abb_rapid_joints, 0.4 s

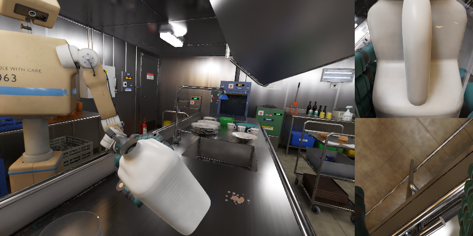R joints 56 16 62 18 -115 -81, 662 -241 207, 0 0 -100, 0 100 0, 156, tips 0 -96 181, 43 93 184, 14 93 184, -14 93 184, -43 93 184. L joints 0 18 101 139 29 -72, 630 439 184, 93 36 -10, 21 -73 -64, 111, tips 0 74 179, 43 -62 184, 14 -62 184, -14 -62 184, -43 -62 184. Torso joints 681. Camera 1032 311 419, -90 40 -18, 39 92 6
T_ROB_R: MoveAbsJ [55.6,15.8,61.8,18.1,-115.5,-80.7], vmax, fine, tool0;
T_ROB_R: g_MoveTo 156.4;
T_ROB_R: Set_thumb [0.0,-95.8,180.6];
T_ROB_R: Set_index [42.7,92.9,183.7];
T_ROB_R: Set_middle [14.2,92.9,183.7];
T_ROB_R: Set_ring [-14.2,92.9,183.7];
T_ROB_R: Set_little [-42.7,92.9,183.7];
T_ROB_L: MoveAbsJ [-0.5,18.0,101.1,139.3,28.7,-72.3], vmax, fine, tool0;
T_ROB_L: g_MoveTo 111.0;
T_ROB_L: Set_thumb [0.0,74.5,178.8];
T_ROB_L: Set_index [42.7,-62.3,184.1];
T_ROB_L: Set_middle [14.2,-62.3,184.1];
T_ROB_L: Set_ring [-14.2,-62.3,184.1];
T_ROB_L: Set_little [-42.7,-62.3,184.1];
Set_torso [680.9];

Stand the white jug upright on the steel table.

T_ROB_R: MoveAbsJ [55.5,16.0,61.7,18.3,-115.3,-80.9], vmax, fine, tool0;
T_ROB_L: MoveAbsJ [-7.0,28.9,101.2,135.5,27.2,-40.3], vmax, fine, tool0;
T_ROB_L: g_MoveTo 95.9;
T_ROB_L: Set_thumb [0.0,37.6,179.1];
T_ROB_L: Set_index [42.7,-51.4,184.1];
T_ROB_L: Set_middle [14.2,-51.4,184.1];
T_ROB_L: Set_ring [-14.2,-51.4,184.1];
T_ROB_L: Set_little [-42.7,-51.4,184.1];
